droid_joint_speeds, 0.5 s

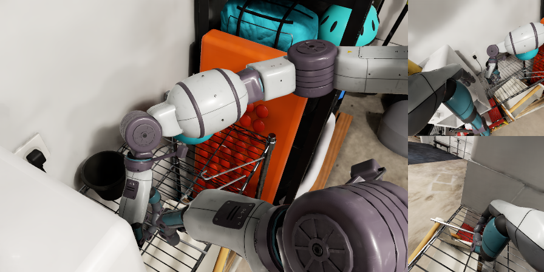R joints 89 -4 -84 55 106 -66 -39, 671 317 73, -22 -5 -97, -8 100 -4, 0, tips 24 45 133, 28 65 136, 9 55 81. L joints 19 79 29 137 82 -95 41, 449 403 388, 0 0 -100, -100 0 0, 119, tips 21 14 152, 30 -130 154, 6 -130 154. Torso joints 538. Camera 376 579 857, 33 -56 -76, -86 -51 0

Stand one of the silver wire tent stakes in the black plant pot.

[0.37, 0.17, -0.21, 0.47, -0.47, 0.29, 0.72, 1.00, 0.002, 0.007, -0.002, 0.000, -0.006, -0.002, 0.000, 0.002, -0.004, 0.00, 0.00, -0.01, 0.00, 0.00, 0.01, 0.00, 0.00, 0.000, 0.000, 0.000, 0.000, 0.000, 0.000, 0.000, 0.000, 0.000, 0.001]
